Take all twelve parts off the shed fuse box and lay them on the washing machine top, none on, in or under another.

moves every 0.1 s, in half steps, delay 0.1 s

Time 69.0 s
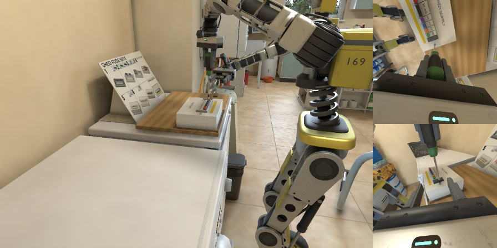C523 R535569543457514411410500544060e625534585 L523549525500600500436500577029e529484454

L501500502500594500500
L501500502500604500500
L500500500500608500500
L500500500500608500500
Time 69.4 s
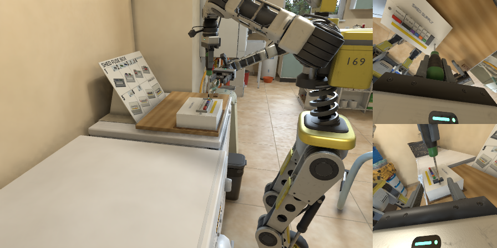C523 R535569543457514411410500544060e625534585 L523549526500600500498500600029e527488454

L500500500500608500500
L502500501500608500500
L502500501500608500500
L502500501500608500500
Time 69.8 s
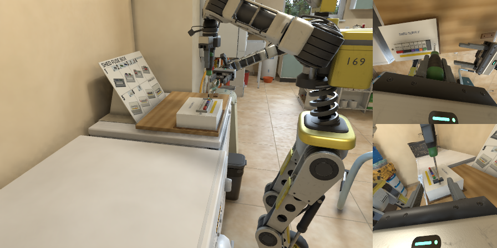C523 R535569543457514411410500544060e625534585 L523549525500600500570500571029e526491454

L500500500500606500500
L500500500500606500500
L502500499500608500500
L502500499500608500500
